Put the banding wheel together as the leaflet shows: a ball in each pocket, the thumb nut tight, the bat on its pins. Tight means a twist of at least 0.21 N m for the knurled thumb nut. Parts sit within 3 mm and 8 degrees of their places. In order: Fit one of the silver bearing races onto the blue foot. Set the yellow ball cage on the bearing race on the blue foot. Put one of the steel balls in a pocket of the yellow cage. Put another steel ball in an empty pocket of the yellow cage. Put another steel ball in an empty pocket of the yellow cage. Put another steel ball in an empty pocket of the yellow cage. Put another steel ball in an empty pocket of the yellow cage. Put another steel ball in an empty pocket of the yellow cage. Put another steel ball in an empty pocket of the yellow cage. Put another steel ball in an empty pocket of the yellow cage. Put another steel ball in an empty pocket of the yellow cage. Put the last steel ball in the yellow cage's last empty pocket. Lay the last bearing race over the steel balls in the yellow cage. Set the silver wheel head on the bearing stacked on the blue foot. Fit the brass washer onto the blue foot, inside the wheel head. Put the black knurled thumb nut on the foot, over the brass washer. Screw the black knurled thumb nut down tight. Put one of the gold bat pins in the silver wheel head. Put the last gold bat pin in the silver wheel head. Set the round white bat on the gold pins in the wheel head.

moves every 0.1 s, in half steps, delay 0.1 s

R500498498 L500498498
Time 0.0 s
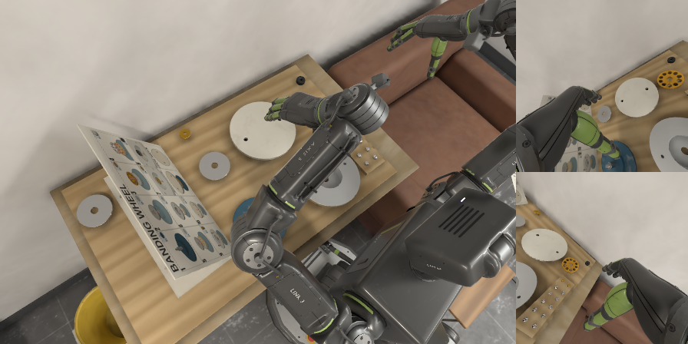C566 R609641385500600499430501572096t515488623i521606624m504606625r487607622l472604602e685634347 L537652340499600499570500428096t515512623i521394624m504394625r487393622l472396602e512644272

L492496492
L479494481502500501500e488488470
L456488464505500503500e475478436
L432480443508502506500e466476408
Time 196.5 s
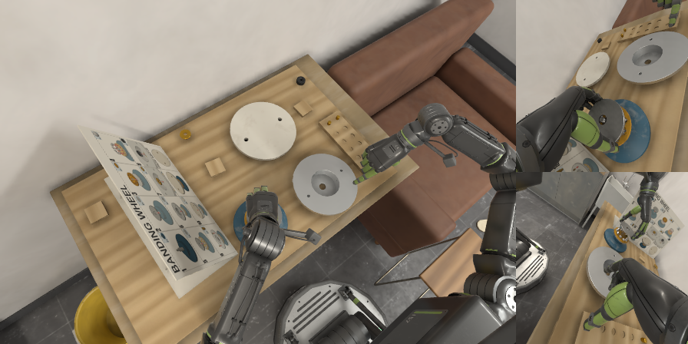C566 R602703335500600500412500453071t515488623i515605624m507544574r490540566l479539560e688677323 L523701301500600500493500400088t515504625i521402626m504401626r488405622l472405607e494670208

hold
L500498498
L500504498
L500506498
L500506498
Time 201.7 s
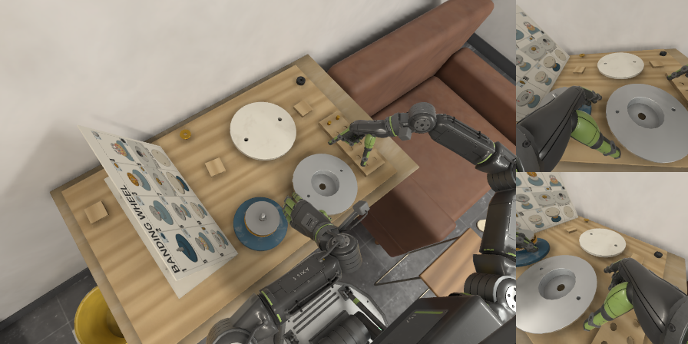C566 R587707354470587460420500560072t515488623i515605624m507544574r490540566l479539560e688678324 L555707309528587541582500443096t515512623i521396625m504394626r487393622l472396603e503668227

hold
Lm500501500
Li499499500m500518499r500509501l500501500
Li496499499m500544487r500539496l502520507
Li495499499m502556463r502563470l505551498
Lm502539455r503552450l507559470
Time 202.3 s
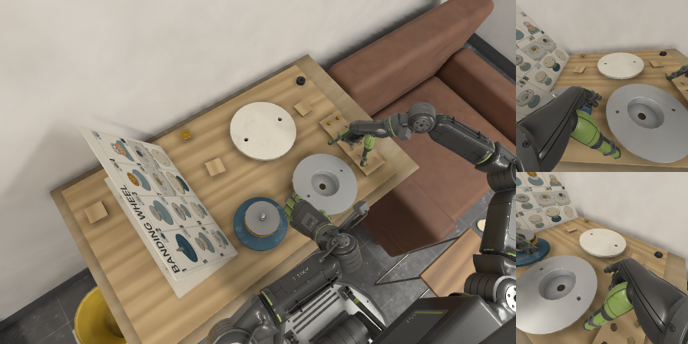C566 R587707354470587460420500560072t515488623i515605624m507544574r490540566l479539560e688678324 L555707309528587541582500443085t515512623i518395624m504428618r487421621l474411609e503668227

Lm502517469r502524452l504538451
Li499500500l501510461
Lm500502493r500500492
Lm500500495r500500498l501500495
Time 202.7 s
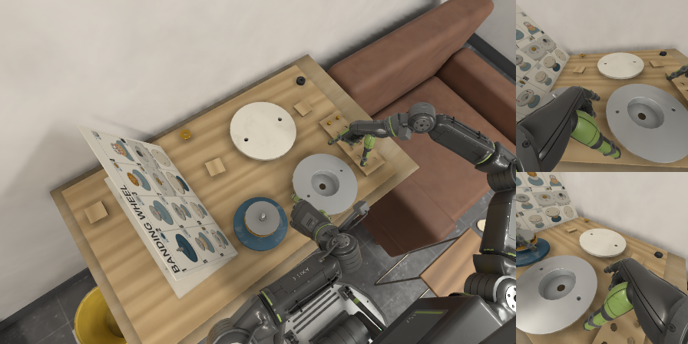C566 R587707354470587460420500560072t515488623i515605624m507544574r490540566l479539560e688678324 L555707309528587541582500443071t516512623i515394624m506456579r490460568l478461563e503668227

Lr500500499l501500498
hold
Ll500500499
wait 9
R498508492 L502508501
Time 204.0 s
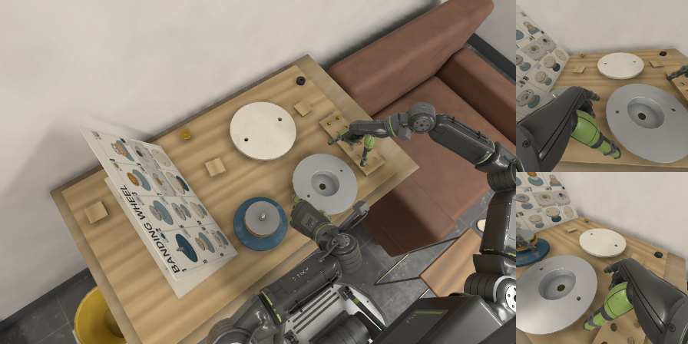C566 R587707354470587460420500560072t515488623i515605624m507544574r490540566l479539560e688678324 L555707309528587541582500443071t515512623i515395624m506456575r490460567l479461560e503668227

R496520491 L503522503
R493532489 L503534505
R493538489 L503538505
R494536493 L501536504e500514506
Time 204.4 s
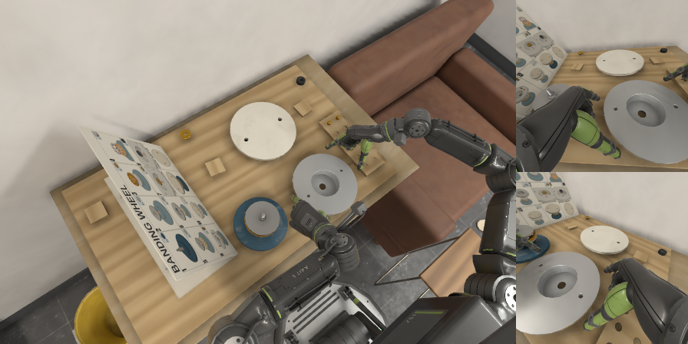C566 R586714352470587460420500560072t515488623i515605624m507544574r490540566l479539560e688681324 L556714310528587541582500443071t515512623i515395624m506456575r490460567l479461560e503672229

R497528495 L500530500
R499524496 L501524498
R499518496 L501518498
R499512494 L502512501
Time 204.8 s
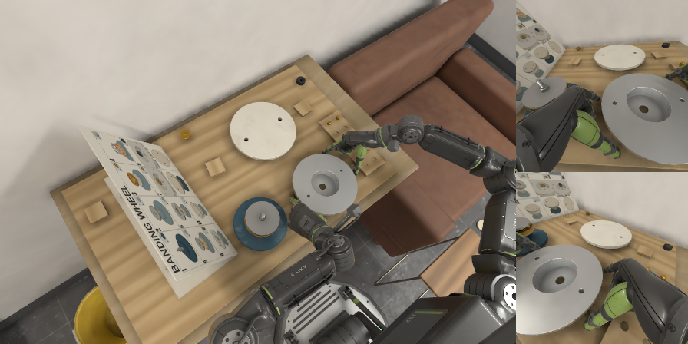C566 R586720352470587460420500560072t515488623i515605624m507544574r490540566l479539560e688683324 L557720311528587541582500443071t515512623i515395624m506456575r490460567l479461560e503674230

R496506491 L503506503
R493500487 L506500507
R490498484 L509498510
R487496483e494490501 L512498513
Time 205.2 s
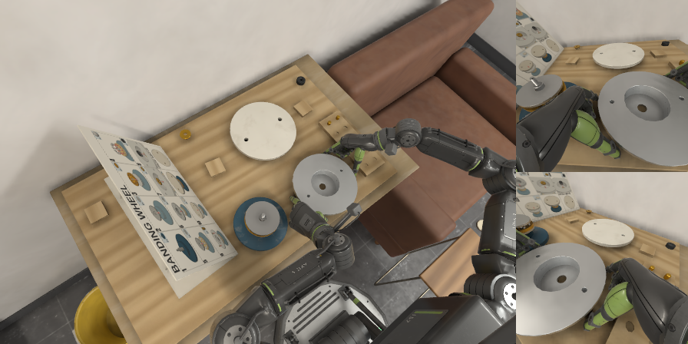C566 R584721349470587460420500560072t515488623i515605624m507544574r490540566l479539560e688683324 L558721313528587541582500443071t515512623i515395624m506456575r490460567l479461560e504675232

R487496481 L512498513
R489496480i501500500 L512496513t501500500
R486498479 L514496515t504499501
R486498479t504500500i504499501 Li503501501
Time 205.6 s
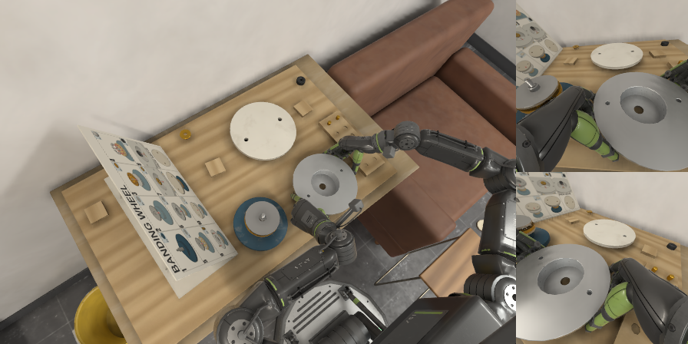C566 R583721349469587461421500561074t512487622i512607623m507544574r490540566l479539560e688682324 L559722315528587541583500444074t511515622i513394623m506456573r490460567l479461560e506675234

Rt505501501i504498501 L513494511t506497502
Rt506501501i505498501m499499501 Lt507495502i503502501m501501502
R487496474 Lt508495502
Rt506502501i504498501m500499502 Lt508496502i503503501
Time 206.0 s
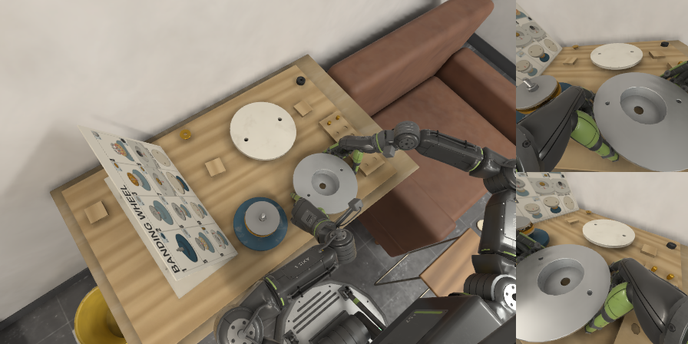C566 R584721349469586460421500561075t512485622i514606623m506544573r490540566l479539560e688682324 L559722315528587541583500444073t512513622i514394623m507457573r490460567l479461560e505676234

Rt507504502 Lt508496502
Rt507504502i504498502 Lt509495502i503502501
R486488479t508505502m500499503 L512486507t510494502m500501503
R486476479t508505502 L509474504t511494503
